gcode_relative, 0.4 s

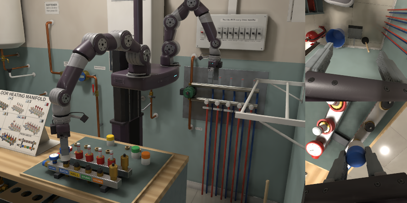R 18 -686 996, 0 0 -100, 77 -64 0, 39. L 323 257 1153, 0 0 -100, 0 100 0, 94. Base. Camera 847 -1416 1505, -48 83 -28, 87 50 0

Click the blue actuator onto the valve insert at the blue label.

T1 G91 G1 X1.1 Y0.3 Z-1.4 A0.0 B0.0 C0.0 S28.7
